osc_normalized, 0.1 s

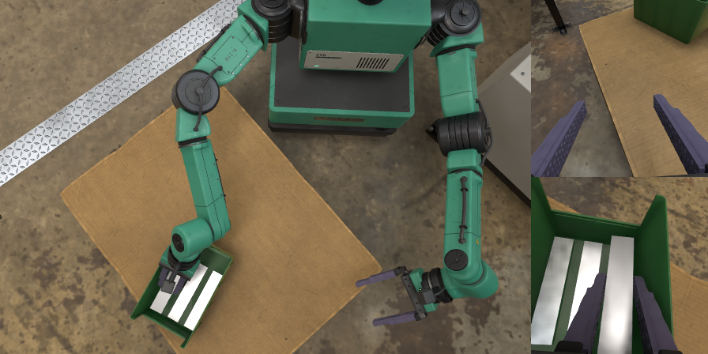R 684 -426 232, 53 -35 -77, -42 -90 12, 31. L 691 55 305, 33 -71 -62, -91 -42 0, 80. Camera 569 -190 1172, -18 -1 -98, -5 100 0

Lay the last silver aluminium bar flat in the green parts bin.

[-0.002, -0.008, -0.063, -0.004, 0.025, -0.008, 1.00, 0.000, 0.000, 0.000, 0.000, 0.000, 0.000, -1.00]
